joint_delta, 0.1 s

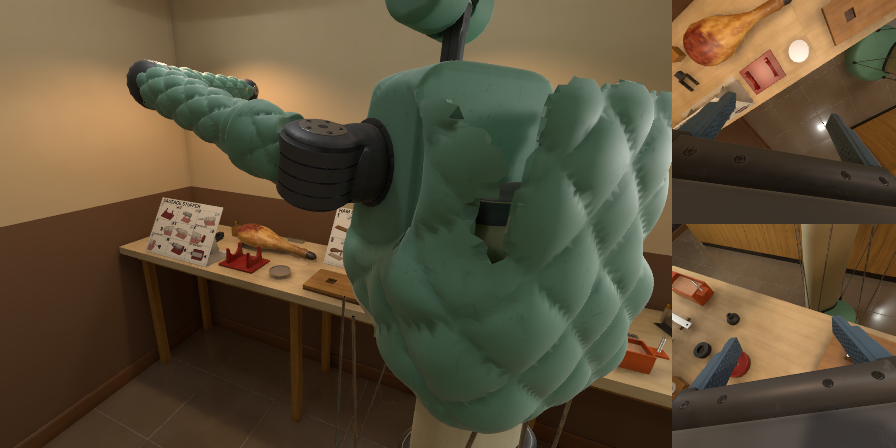R joints 96 68 -125 115 -56 95 51, 458 -398 259, -80 17 -58, 20 98 0, 110. L joints 108 32 -101 73 -72 90 -54, 946 181 588, 0 -8 -100, -100 7 0, 110. Torso joints 934. Base. Camera -399 431 695, 85 -41 -32, -42 -91 3

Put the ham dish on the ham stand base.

R500498500499501500500500 L499500500498500500498500 B505506498
